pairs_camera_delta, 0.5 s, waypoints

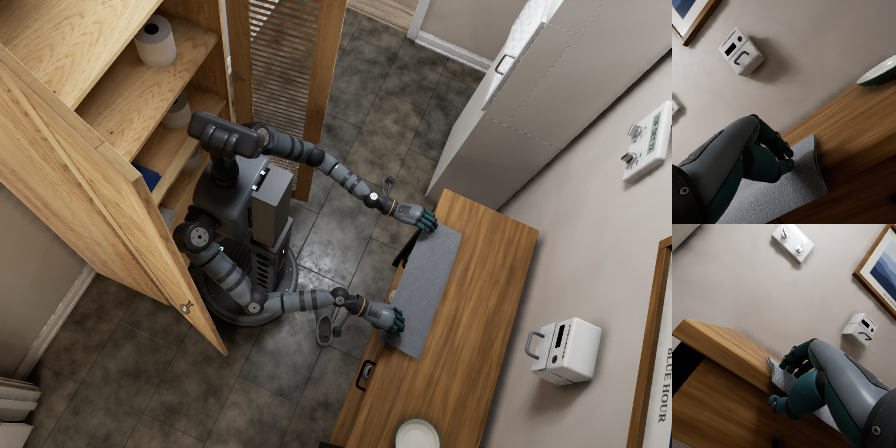R 326 2 1777, 64 54 55, 68 -5 -73, 41, tips 15 18 125, 21 74 125, 4 75 126, -12 74 122, -28 76 109. L 188 343 1582, 52 53 67, -77 -3 63, 0, tips 15 -38 125, 21 -53 126, 4 -53 126, -13 -52 122, -28 -54 109. Camera 2402, 13 -37 -92

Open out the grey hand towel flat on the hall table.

R: position x=+8 y=-2 z=-10 rotation rx=+0.6 ry=-0.7 rz=+0.4 grip=-22 thumb thumb_x=+0 thumb_y=+5 thumb_z=+0 index index_x=+0 index_y=-10 index_z=+0 middle middle_x=+0 middle_y=-10 middle_z=+0 ring ring_x=+0 ring_y=-9 ring_z=+0 little little_x=+0 little_y=-9 little_z=+0 | L: position x=-2 y=+5 z=+11 rotation rx=+0.0 ry=-0.1 rz=+0.1 grip=+1 thumb thumb_x=+1 thumb_y=-16 thumb_z=-5 index index_x=+0 index_y=+10 index_z=-4 middle middle_x=+0 middle_y=+5 middle_z=-2 ring ring_x=+0 ring_y=+5 ring_z=+0 little little_x=+0 little_y=+4 little_z=+0
